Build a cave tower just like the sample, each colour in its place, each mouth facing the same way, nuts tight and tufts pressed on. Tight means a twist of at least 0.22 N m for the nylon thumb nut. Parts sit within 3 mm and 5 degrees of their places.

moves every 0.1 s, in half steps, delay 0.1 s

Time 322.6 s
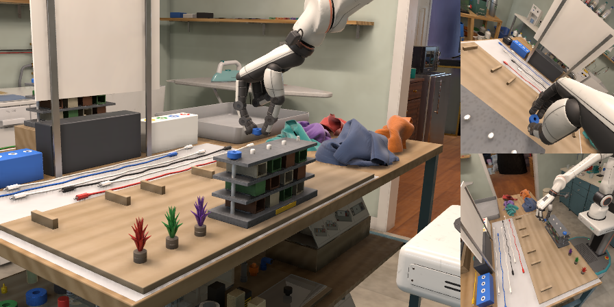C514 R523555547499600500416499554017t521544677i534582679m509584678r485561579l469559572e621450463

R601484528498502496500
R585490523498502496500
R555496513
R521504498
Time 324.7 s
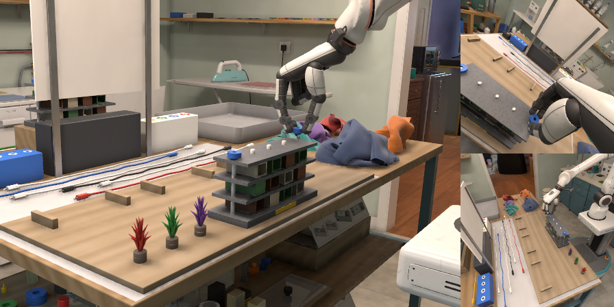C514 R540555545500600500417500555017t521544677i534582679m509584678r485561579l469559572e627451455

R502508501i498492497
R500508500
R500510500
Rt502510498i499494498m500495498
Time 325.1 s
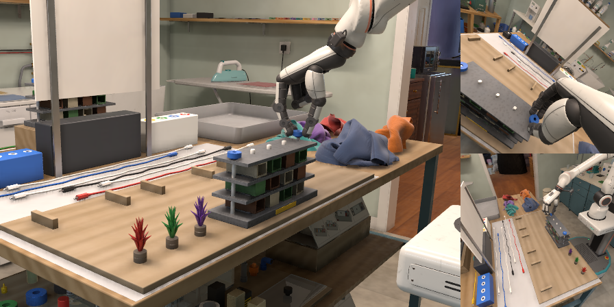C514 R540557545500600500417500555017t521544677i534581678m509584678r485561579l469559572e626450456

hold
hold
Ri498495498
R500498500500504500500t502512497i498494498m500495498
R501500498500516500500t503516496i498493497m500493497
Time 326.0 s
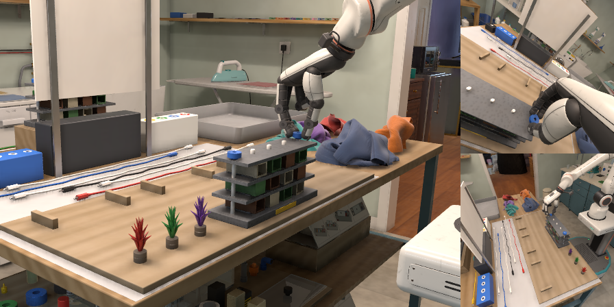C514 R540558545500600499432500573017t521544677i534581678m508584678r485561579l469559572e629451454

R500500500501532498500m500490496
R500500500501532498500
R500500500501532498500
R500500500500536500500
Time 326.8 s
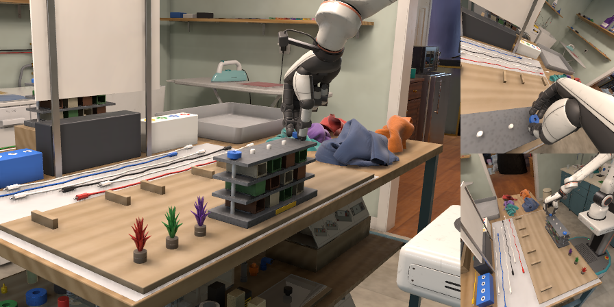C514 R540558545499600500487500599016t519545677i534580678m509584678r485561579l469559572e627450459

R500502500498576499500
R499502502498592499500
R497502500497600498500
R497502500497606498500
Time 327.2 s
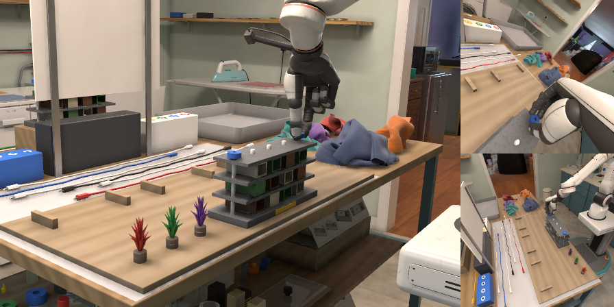C514 R541557546499600501551500586016t519545677i534580678m509584678r485561579l469559572e611451468

R500502500497606498500t507520494i497490496
R500504500497608498500
R500504500496606499500
R500504500497606500500
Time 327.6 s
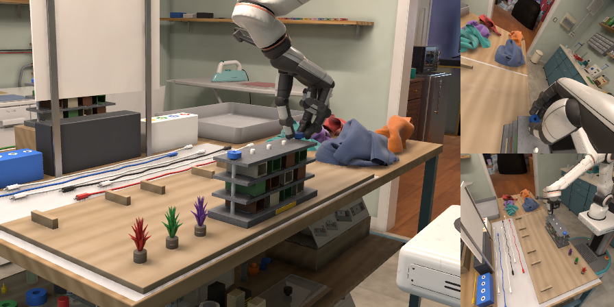C514 R541557545500600501597500522016t520545677i534581678m509584678r485561579l469559572e592457481

R500504500497608500500
R500504500496608502500
R502504501496608502500
R502504501496606502500
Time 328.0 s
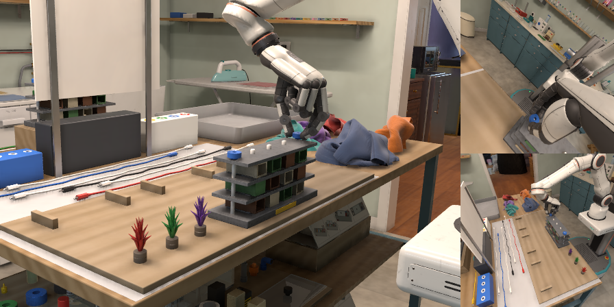C514 R541557545501600501582500443016t521546677i534582678m508584678r485561579l469559572e585465494

R502504501498604503500
R502502501499602504500t503515496i498490496m500491496
R502502501499586504500t501506499i499496499m500497499
R502502501499562504500t500499500i500501500m500501500
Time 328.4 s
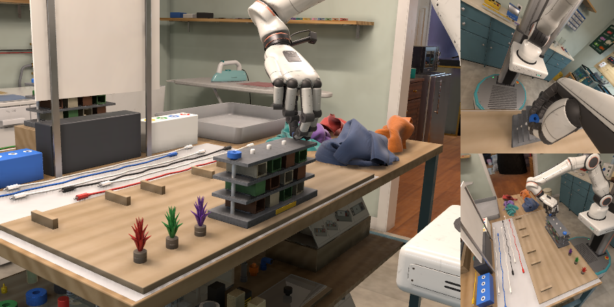C514 R541557545502600500522500402017t521545677i534582678m509584678r485561579l469559572e590465500

R502502501499534504500t500499500m500501500
R502502501499512504500t500498500i500502500m500501500
Rt501498500i499502500m500502500
Rt501496500i499506500m500505500r500499501l500499501
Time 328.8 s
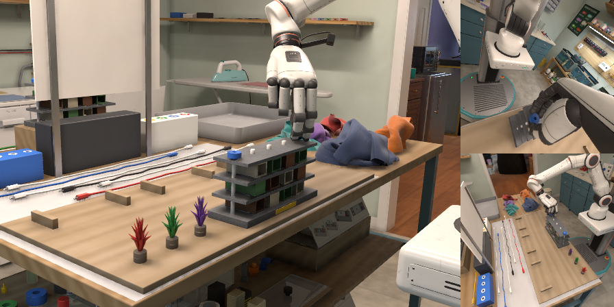C514 R541558545501600500507500400022t521543677i534585679m509587678r485561579l469559572e593464500

Rt500494500i500512500m500509500r500498506l501498505
Rt500497500i499511499m500508500r500498505l500498504
Ri500505499m500503500r500498509l501498507
R501498498500494500500i500499500r500500505l501500505
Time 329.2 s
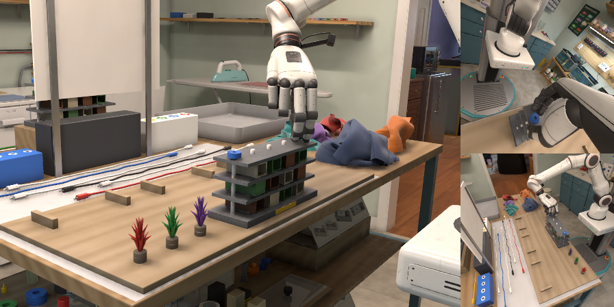C514 R541558545500600500507500400036t521538677i533597678m509595678r486558586l469557578e593464500

R500498497500480500500r500501505l501500504
R500498497500458500500r500500503l500500502
R501498496500430500500i500499500l500500502
R501500496501408498500r500499502l501500502
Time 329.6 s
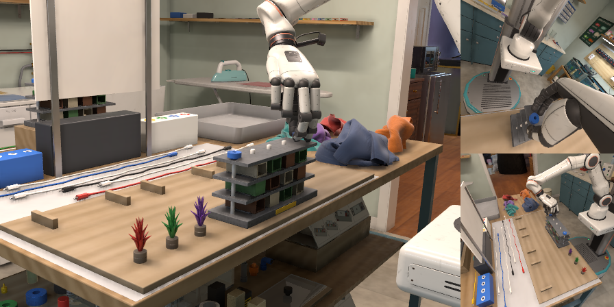C514 R541558545499600500539500408035t521538677i534594678m509594678r486558592l469556582e589465500

R500500497502398497500
R501500498502394497500r500499502l501499501
R501498498502396497500r500499501l500499501
R503496500502396497500
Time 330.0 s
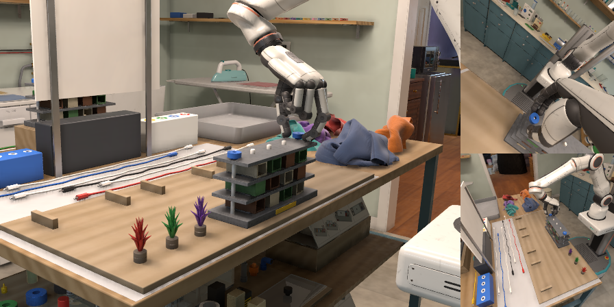C514 R540558545499600500593501463035t521538677i534594678m509594678r486557594l470556584e586463491

R503496500502394497500
R501496498502392497500
R501496498501394498500
R502496501503394500500
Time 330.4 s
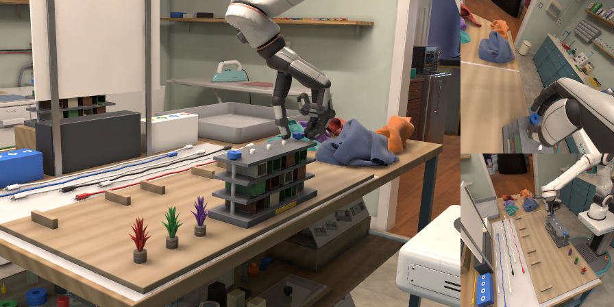C514 R541558545500600499591501541035t521538677i534594678m509594678r486557594l469555585e595456478

R503496502503394500500
R501496498503394500500
R501496498503398502500
R503496500502402504500
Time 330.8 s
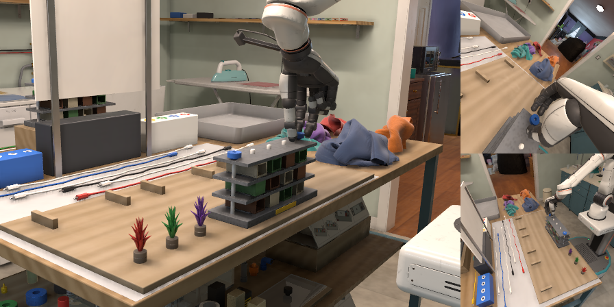C514 R541558546501600499533501594035t521538677i534594678m509594678r486557594l469555585e615450466

R503496500503414502500
R503496500503424502500
R503496500500432503500
R503496500500450503500
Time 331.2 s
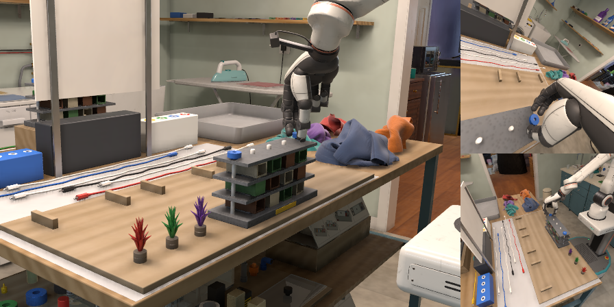C514 R541558545501600499474501596035t521538677i534594678m509594678r486557594l469555585e627450458

R502496501502462504500
R500498500500466503500
R502498501500468503500
R502498501500468503500
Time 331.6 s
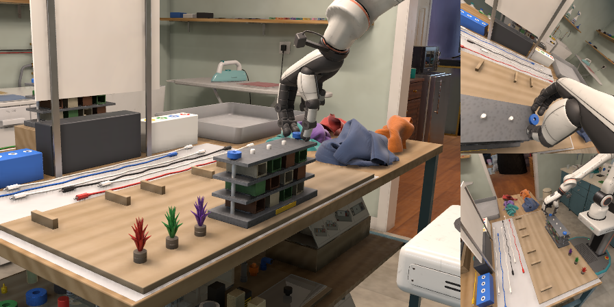C514 R540558545501600500448501585035t521538677i534594678m509594678r486557594l469555585e629451455

R502498501500468503500
R502498501499468502500
R502498501500470500500
R502500501500470500500
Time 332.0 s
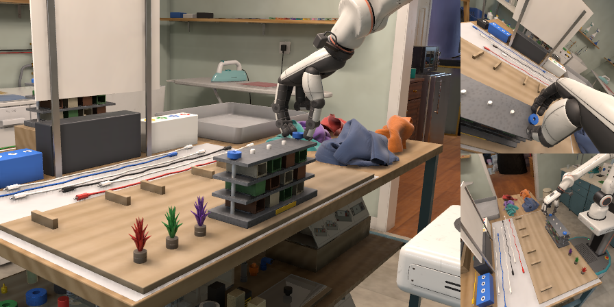C514 R541558545501600500428501570035t521538677i534594678m509594678r486557594l469555585e628451454

R500500500499470502500
R500498500499468502500
R500498500499468502500
R502500501499466502500
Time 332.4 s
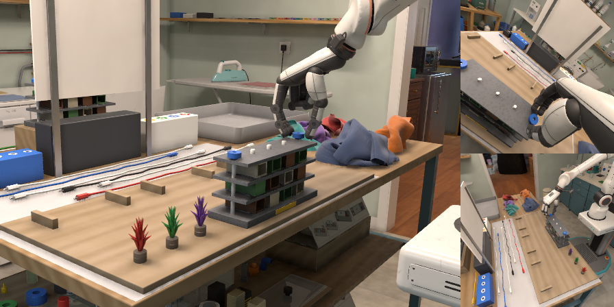C514 R540557545501600500414501550035t521538677i534594678m509594678r486557594l469555585e626450457

R502500501499458502500
R500500500499452502500
R499500502499450502500
R500500500497444500500
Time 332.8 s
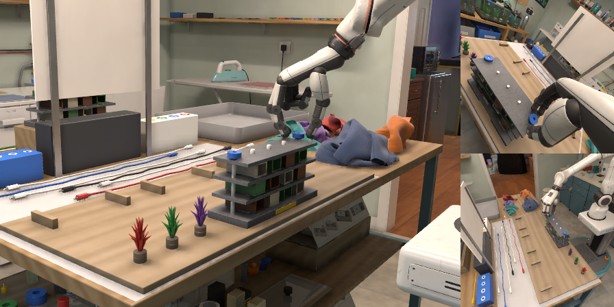C514 R540557545500600501401500517035t521538677i534594678m509594678r486557594l469555585e621450464

R503500500498432499500
R502502501498420499500
R500502500497410498500
R501502498497402498500t500502500i500498500m500499500
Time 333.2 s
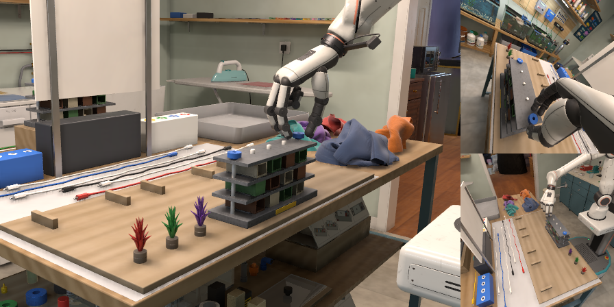C514 R540557545499600502409500459035t521538677i534594678m509594678r486557594l469555585e613452479

R501502498497410498500t500508500i500493500m500494500
R503502500495432496500t500513500i500488500m500488500
R501502498495462496500t500511500i500489500m500488500
Rt500500499i500499499m500495500
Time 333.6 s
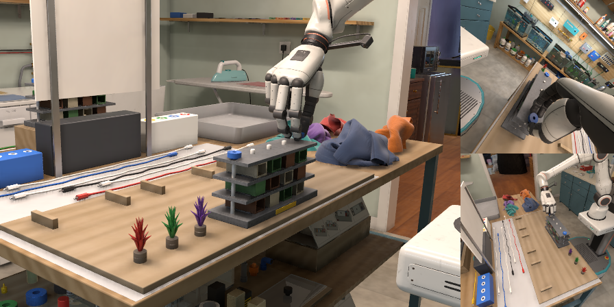C514 R540557545498600501442500419018t522545678i535586679m509584678r486557594l469555585e605457492

R501502498498498496500t500506498i499495499
Rt501514496i498492498m500498498r500500498l501500498
Rt501520495i498489497m500495497r500500496l501501496
Rt502524493i498488496m500493497r500500496
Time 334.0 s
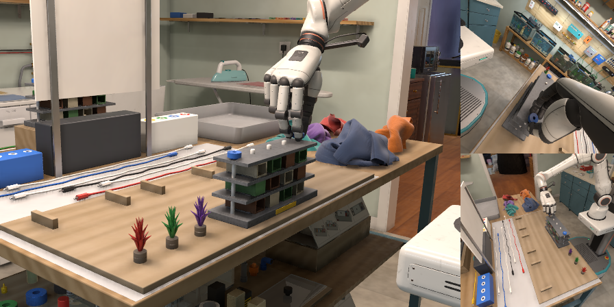C514 R540557545500600500443500418017t521546677i534586679m509582677r486557592l470556582e604457493

R501500498500512500500r500500496l501501496
R501500498500528500500t502522493i497488496r500500496l501501497
R501500498500556500500r500501496l501501497
R501498498502584501500t504522493r500501496l500501497
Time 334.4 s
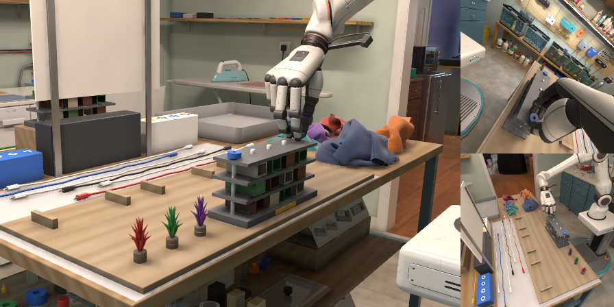C514 R540558545501600499425500434016t520547677i535585679m509582677r486557586l470557578e607455488

R501498498502596501500
R500498500502596504500r500501496l500501497
R500498500503586502500
R500496500503572502500r500501497l500501497
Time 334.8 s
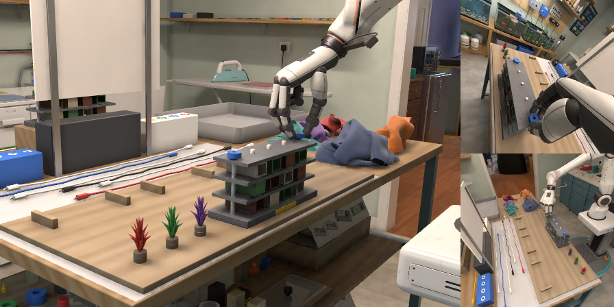C514 R541558545501600498400501497016t520546677i534585679m509582677r486558582l470559574e617451470

R498496499503562502500r499502498
R498496499504556501500
R498496499504548501500
R498496499504538501500t505523493r500502499
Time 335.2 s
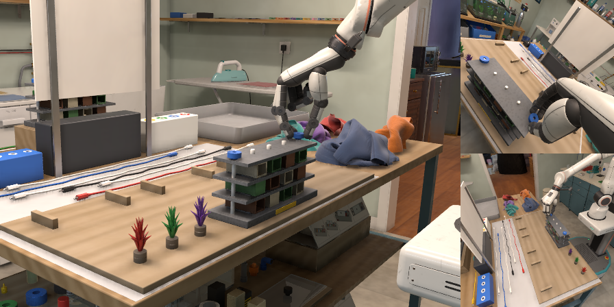C514 R541558545500600499408501540016t520546677i534585679m509582677r486560580l469559572e623450459

R497496500503534500500
R497498500502534501500
R497496500502532501500
R497496500503532500500
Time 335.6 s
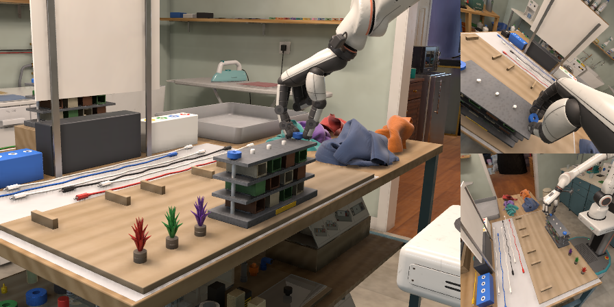C514 R541558545500600499422500562016t520546677i534585679m509582677r486561580l469559572e627451455

R497498500501532498500
R497496500501532498500
R497496500503532500500
R497496500503532500500
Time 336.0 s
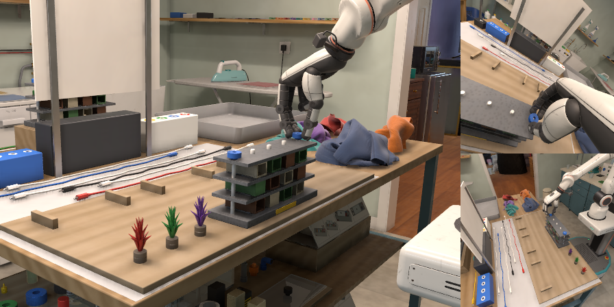C514 R541558545500600499439501579016t520546677i534585679m509582677r486561580l469559572e629451454

R497496500502532501500
R496496502500532500500
R496496502501530498500
R497498500501540498500t507523493
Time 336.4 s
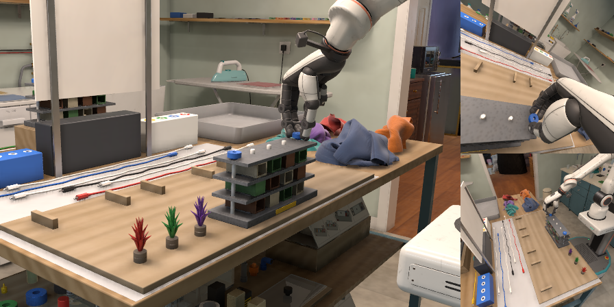C514 R541558545500600499460501592016t520546677i534585679m509582677r486561580l469559572e629451455

R497498500501552498500
R496496502501558498500
R496498502501564498500
R496498502501578498500
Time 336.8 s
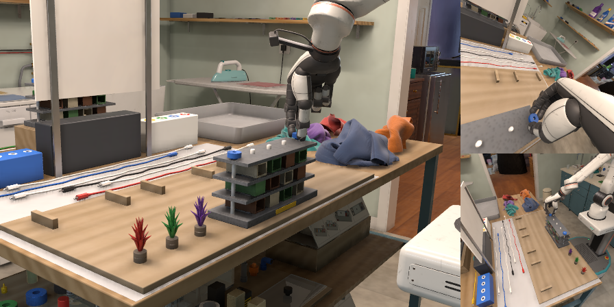C514 R541558545499600500504500600016t521546677i534585679m509582677r486561580l469559572e624450461

R496498502500590500500
R496498502498598499500
R498498503498604499500
R498500503497606498500
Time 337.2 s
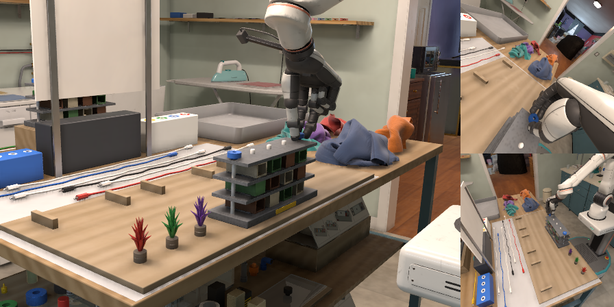C514 R541558545499600501570501571016t521546677i534585679m509582677r486561580l469559572e605452471

R499500502497604498500
R499500502498606499500
R500500503498606499500
R500500503497606500500
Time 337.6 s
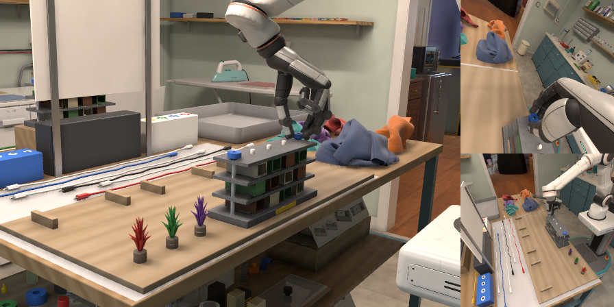C514 R541557545500600501600500499016t522547677i534585679m509582677r486561580l469559572e588460485

R500500503497604500500
R503500502497608500500
R503500502498604503500
R504500501498606503500
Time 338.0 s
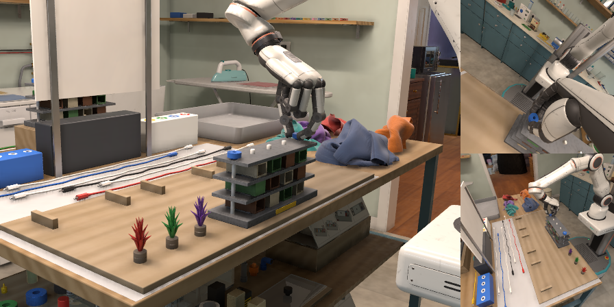C514 R540557545501600501568500427016t522547677i534586679m509582677r486561580l469559572e585465497

R504500501498600503500t503516496i498490497m500495498
R504500501498586503500t501506498i499497499m500498499
R504498501498560503500t500499500i500501500m500501500
R503498500500532503500t501499500i500502500m500502500
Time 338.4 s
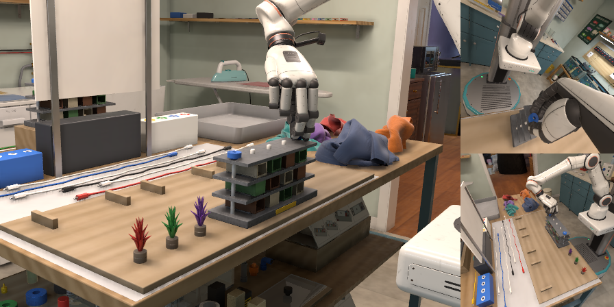C514 R540557545501600500512499401018t521545677i534586679m509583677r486561580l469559572e592464500

Rt501499500i500502500m500502500
Rt501498500i500502500m500502500
Rt501495499i499506499m500506500r500499502l500499502
Rt500493499i499507499m500510500r500500505
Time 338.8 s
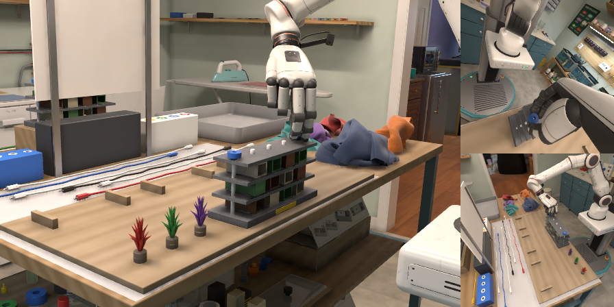C514 R540558545500600500507500400025t522542677i534590679m509587677r486561580l469559573e593464500

Rt499496500r500499506l501497507
Ri500502500r500499504l501498504
R503498500500494500500m500501500r500496506l502497505
R503500500500478500500i500499500r500497505l501498504
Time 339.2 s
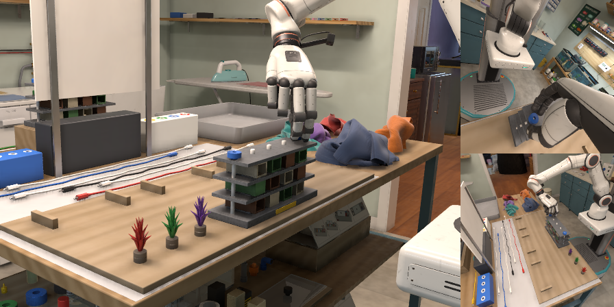C514 R540557545500600500509500400036t521538677i534595678m509595677r486559587l470556579e593464500

R502500497500454500500r500498505
R501500496500424500500r500500503l500500502
R501500498501402498500r500500503l500501502
R501500498502396497500
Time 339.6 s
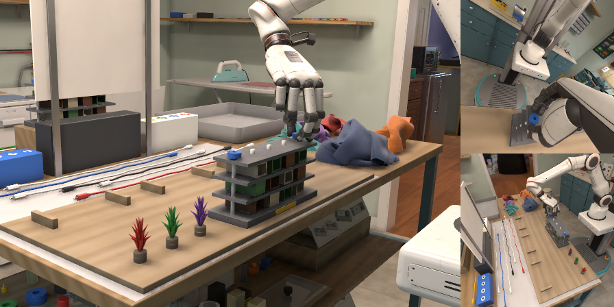C514 R540558545498600500559501419035t521538677i534594678m509595677r486557593l470555583e587465498

R501500498502394497500l500501502
R501498498502394497500
R501496498502396497500
R501496498502394497500
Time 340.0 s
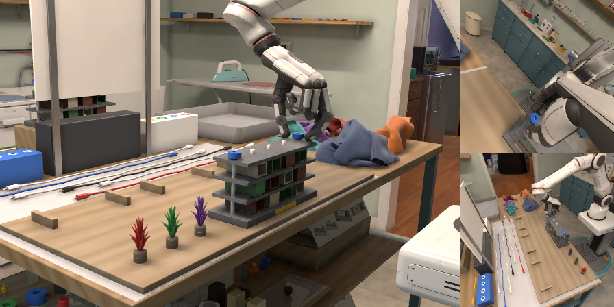C514 R541558545499600499599501486035t521538677i534594678m509595677r486557594l469555585e587461488

R503496500502394497500
R503496500502394497500
R502496501503396500500
R502496501502396501500
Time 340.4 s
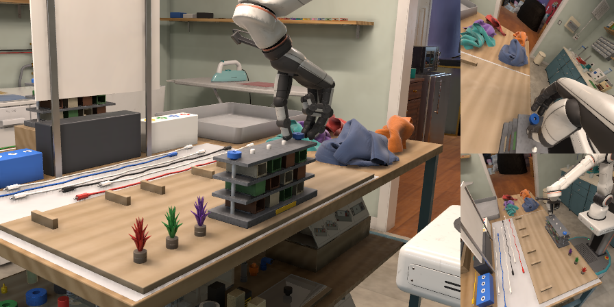C514 R541558546500600499578500562035t521538677i534594678m509595677r486557594l469555585e600453474

R501496498502396501500
R501496498503398502500
R503496500503402502500
R503494500503416502500
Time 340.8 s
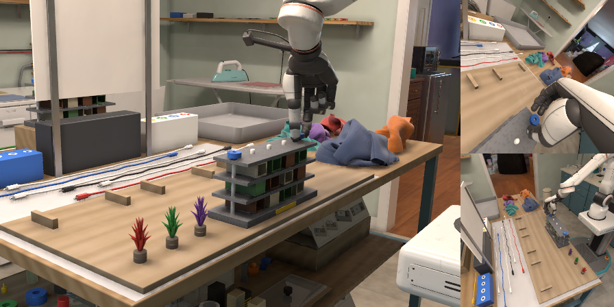C514 R541558545501600499512501599035t521538677i534594678m509595677r486557594l469555585e620450463

R503496500503424502500
R503498500502436504500
R502496501500452503500
R502496501500464503500
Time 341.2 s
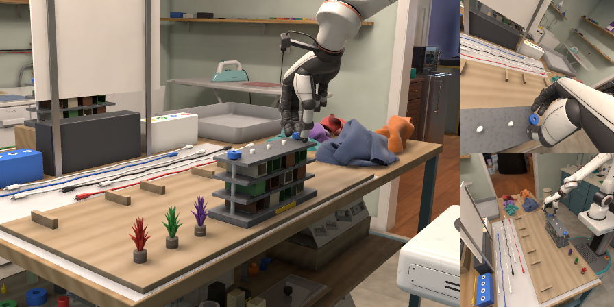C514 R541558545501600499464501593035t521538677i534594678m509595677r486557594l469555585e628451456

R502498501500468503500
R503498500500468503500
R500498500500468503500
R502498501500468503500
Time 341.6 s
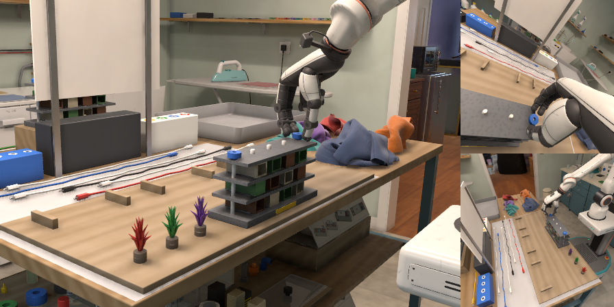C514 R540558545501600500441501581035t521538677i534594678m509595677r486557594l469555585e629451454

R502498501500468500500
R502498501500468500500
R499500502499468502500
R502500501499470502500
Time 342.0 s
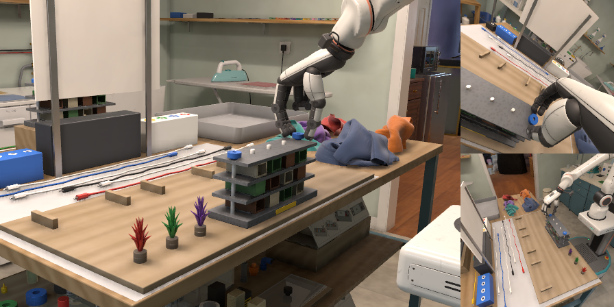C514 R540558545501600500423501564035t521538677i534594678m509595677r486557594l469555585e627451455

R502500501499470502500
R500500500499468502500
R500500500499464502500
R500498500499456502500
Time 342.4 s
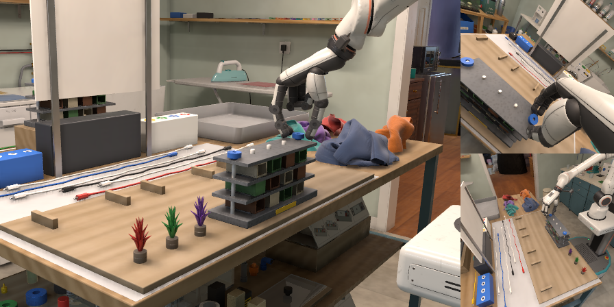C514 R540558545501600500410500543035t521538677i534594678m509595677r486557594l469555585e624450458

R502500501499450502500
R502500501499448502500
R502500501498442499500
R500500500498430499500
